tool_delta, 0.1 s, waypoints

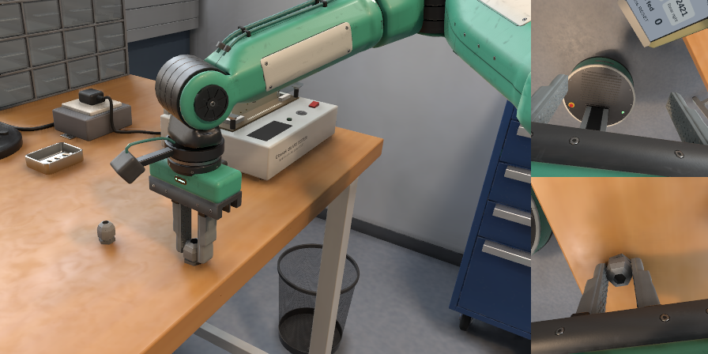R -70 383 551, -1 100 0, -82 -1 57, 26. L -142 123 32, 0 100 0, -24 0 97, 110. Camera 403, 3 45 89, 100 -6 0

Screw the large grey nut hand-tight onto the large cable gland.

R500500500500500501519 L500501500500500500500
